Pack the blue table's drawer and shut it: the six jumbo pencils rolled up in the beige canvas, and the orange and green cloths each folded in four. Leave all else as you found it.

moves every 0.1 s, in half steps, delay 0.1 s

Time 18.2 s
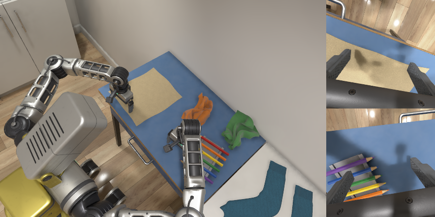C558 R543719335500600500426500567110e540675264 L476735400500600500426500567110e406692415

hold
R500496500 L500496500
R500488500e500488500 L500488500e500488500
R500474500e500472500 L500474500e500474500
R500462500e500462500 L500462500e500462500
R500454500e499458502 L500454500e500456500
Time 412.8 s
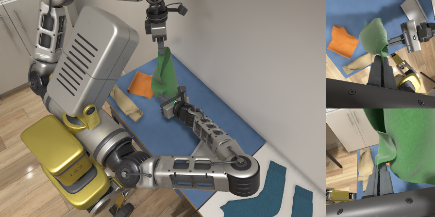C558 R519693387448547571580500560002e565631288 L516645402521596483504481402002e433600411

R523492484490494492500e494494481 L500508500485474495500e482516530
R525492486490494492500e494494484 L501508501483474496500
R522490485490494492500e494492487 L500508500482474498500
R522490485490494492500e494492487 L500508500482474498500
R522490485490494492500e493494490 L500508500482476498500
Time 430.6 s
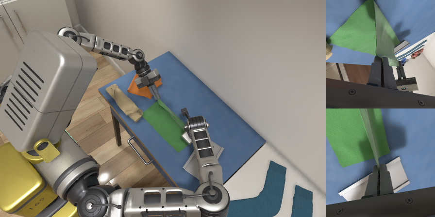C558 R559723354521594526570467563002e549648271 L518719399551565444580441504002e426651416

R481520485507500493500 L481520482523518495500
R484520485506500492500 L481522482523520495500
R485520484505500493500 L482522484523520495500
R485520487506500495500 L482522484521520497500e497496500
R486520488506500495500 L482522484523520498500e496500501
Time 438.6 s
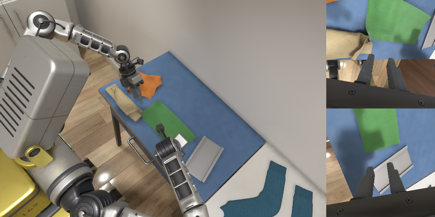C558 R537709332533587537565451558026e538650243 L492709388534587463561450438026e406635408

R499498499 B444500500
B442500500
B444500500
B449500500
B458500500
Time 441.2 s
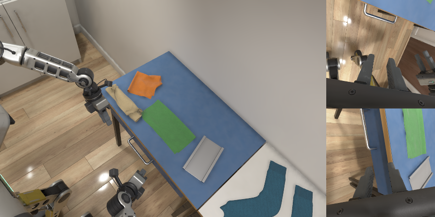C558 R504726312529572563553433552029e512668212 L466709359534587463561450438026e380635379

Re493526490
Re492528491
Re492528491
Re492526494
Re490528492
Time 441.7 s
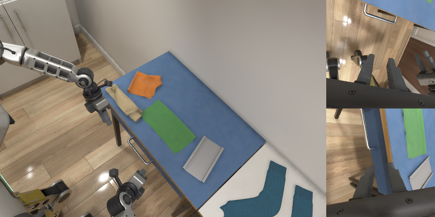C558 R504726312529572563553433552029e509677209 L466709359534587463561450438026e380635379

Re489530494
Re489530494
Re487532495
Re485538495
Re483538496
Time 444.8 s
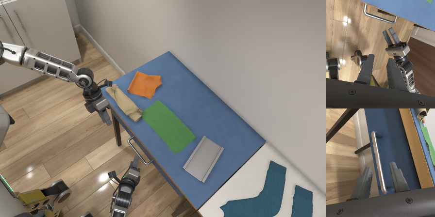C558 R496760338516541590538413532035e470728219 L466709359534587463561450438026e380635379

R504510513
R506514519
R506516522500500500497
R505516523
R505516523
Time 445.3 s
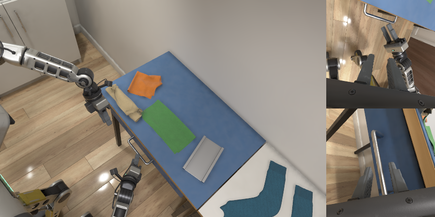C558 R497764343515540590538413532032e472729225 L466709359534587463561450438026e380635379

R507514523
R506514524
R504512526
R503512524
R503510521
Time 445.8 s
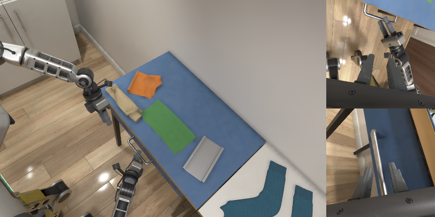C558 R498768350515540590538413532032e473729232 L466709359534587463561450438026e380635379

R504506516
R501504507
hold
R500500500
hold
R500500500500500500490
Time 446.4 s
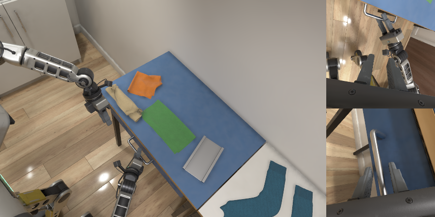C558 R499769352516540590538413532032e474729235 L466709359534587463561450438026e380635379

hold
R500500500500500500489
hold
R500500500500500500494
R500500500500500500494
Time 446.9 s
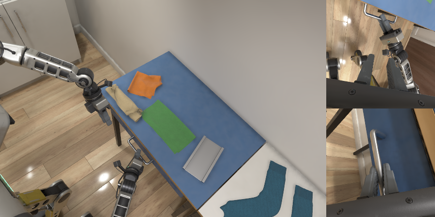C558 R499769352515541590538413532012e474729235 L466709359534587463561450438026e380635379

R500500500500500500494
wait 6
R497500497
R493500495
R490500492
R489500491
R488500490
R486500488
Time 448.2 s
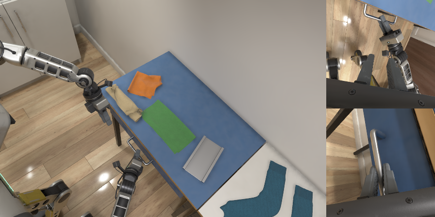C558 R498769352516541590538413533012e473730234 L466709359534587463561450438026e380635379

R486500488
R488500490
R488500490
R488500490e478506490
R489500491e479506492
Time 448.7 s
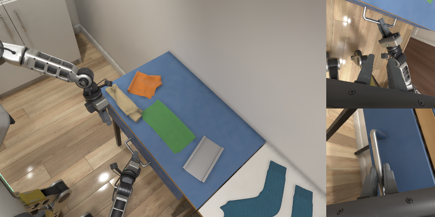C558 R495769349516541590538413533012e468731231 L466709359534587463561450438026e380635379

R489500491
R489500491
R489500491
R490500492
R490500492
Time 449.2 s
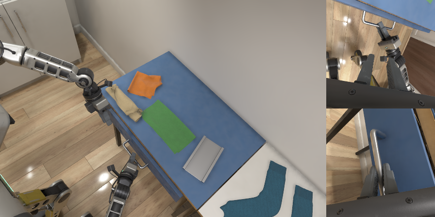C558 R492769347516541590538413533012e465732229 L466709359534587463561450438026e380635379

R490500492
R489500491
R490500492500500503500e488504492
R490500492e486504494
R489500491e489502494
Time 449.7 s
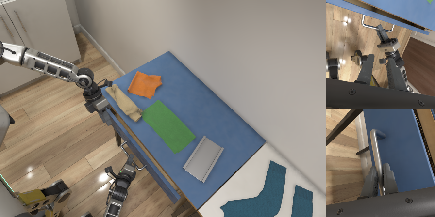C558 R490769345516541590538414533012e462733227 L466709359534587463561450438026e380635379

R489500491500498503500e492500491
R490500492e496500493
R490500492500498503500
R488500492
R488500492500498503500
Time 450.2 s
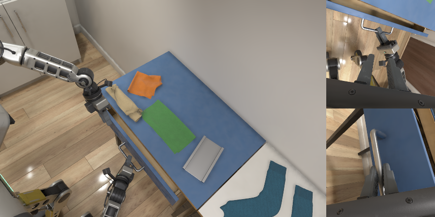C558 R488769343515542590539414533012e459733225 L466709359534587463561450438026e380635379

R488500492
R489500491501498504500
R489500491
R490500492500498503500
R489500494500498503500
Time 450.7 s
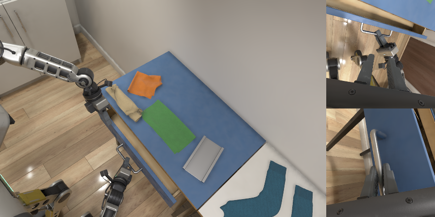C558 R485769341514542590540415534012e457733223 L466709359534587463561450438026e380635379

R488500492501498504500
R488500492
R489500494501498504500
R489500494
R488500492501498504500
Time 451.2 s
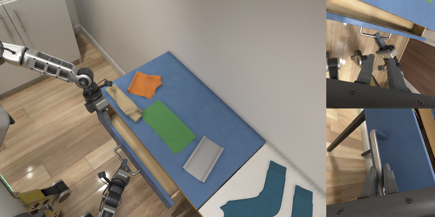C558 R483769339513543589540415534012e456733221 L466709359534587463561450438026e380635379

R488500492
R488500492501498504500
R488500492500498506500
R489500494
R489500494
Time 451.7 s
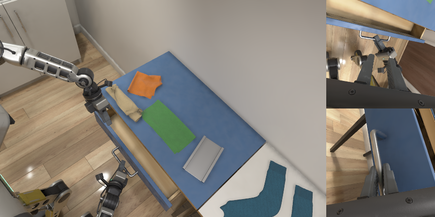C558 R480769337512544589541416535012e455733219 L466709359534587463561450438026e380635379

R489500494501498504500
R488500492
R488500492
R488500492501498504500
R489500494
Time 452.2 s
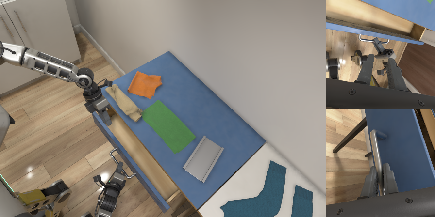C558 R478769334511544589542417536012e453732217 L466709359534587463561450438026e380635379

R489500494501498504500
R489500494
R488500492501498504500
R488500492
R488500492501496504500
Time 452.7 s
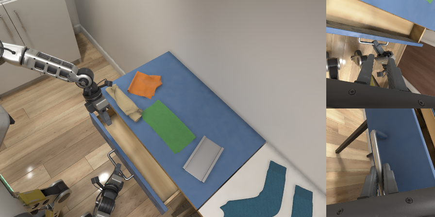C558 R475769332510545589543417537012e451732214 L466709359534587463561450438026e380635379

R489500494
R489500494501498504500
R488500492
R488500492
R489500494501498504500
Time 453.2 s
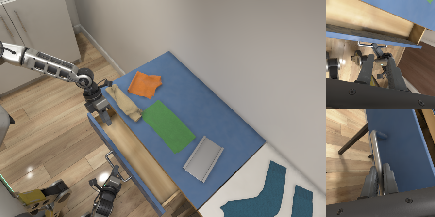C558 R473769330509545589544418537012e450731212 L466709359534587463561450438026e380635379

R489500494
R488500492501498504500
R488500492
R489500494501498504500
R489500494e496498493
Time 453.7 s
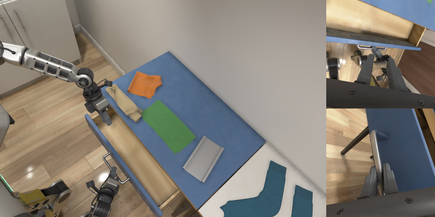C558 R470769328508546589544419538012e449731210 L466709359534587463561450438026e380635379

R488500492501498504500e492498494
R488500492e496498493
R489500494501498504500e502496493
R489500494e503496492
R489500494501498504500e503496492
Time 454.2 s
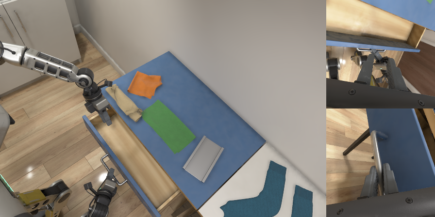C558 R468769326507546588545419539012e446731209 L466709359534587463561450438026e380635379

R488500492
R488500492501498504500
R488500492
R489500494501498504500
R489500494
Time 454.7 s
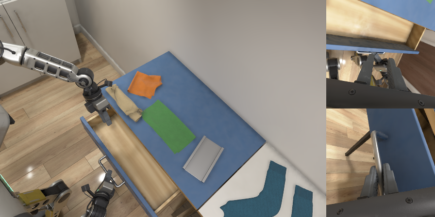C558 R465769324506547588546420539012e444730207 L466709359534587463561450438026e380635379

R489500494501498504500
R488500492500498506500
R488500492
R488500492501498504500
R489500494
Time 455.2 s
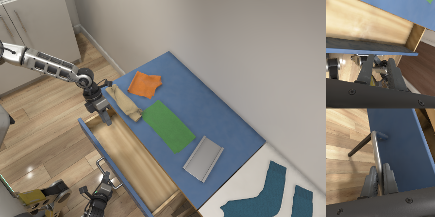C558 R463769322505547588547421540012e443729205 L466709359534587463561450438026e380635379

R489500494501498504500
R488500492
R488500492501498504500
R489500494501498504500
R489500494501498504500
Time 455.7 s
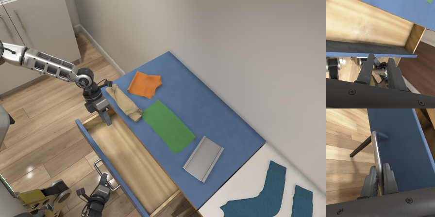C558 R461769320504548588547422541012e442728203 L466709359534587463561450438026e380635379

R488500492501498504500
R488500492501498504500
R489500494501498504500
R489500494501498504500
R488500492501498504500
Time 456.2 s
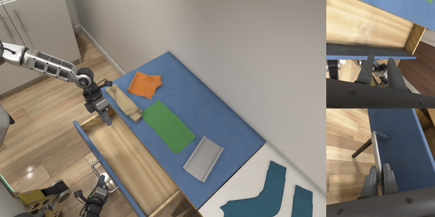C558 R458769318503548588548422541012e441727201 L466709359534587463561450438026e380635379

R488500492501498504500
R489500494
R489500494
R489500494
R489500494
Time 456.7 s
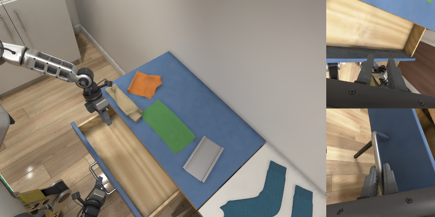C558 R456769316502548588548423542012e440726199 L466709359534587463561450438026e380635379

R489500494
R489500494e496496493
R489500494e495496494
R488500492e495496494
R488500492e495496494
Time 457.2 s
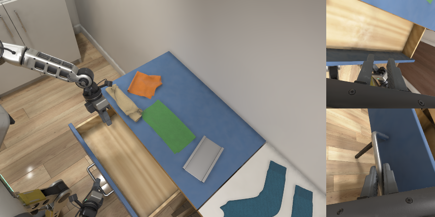C558 R453769314502548588548423542012e437724197 L466709359534587463561450438026e380635379

R489500494e499496496
R490500495e502496496
R493500498e504498496
Re507500499
hold
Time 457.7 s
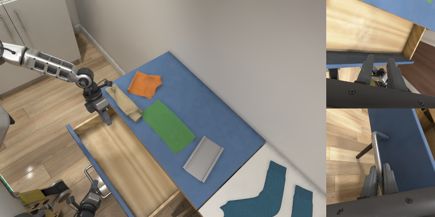C558 R452769312502548588549423542012e435724196 L466709359534587463561450438026e380635379

hold
R500500500500500500500
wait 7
R500500500500500500510 L499500501500504500500
R500500500500500500514 L498500504503508500504
L497500506506512500500
R501498499500500500504 L496500504506514500500
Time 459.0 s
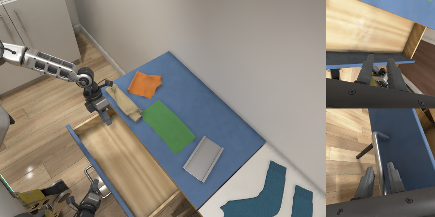C558 R451769312501548587549423542026e435724196 L465709360532587463558451435030e380635379

R500496494501500501500 L494500505507516499500
R499492490 L494500505507518499504
R499488482501498501500e501488483 L494500505506518500500
R500484473e503482473 L494502505506518500500
R502480466500502506500e506476468 L495500507507516499500
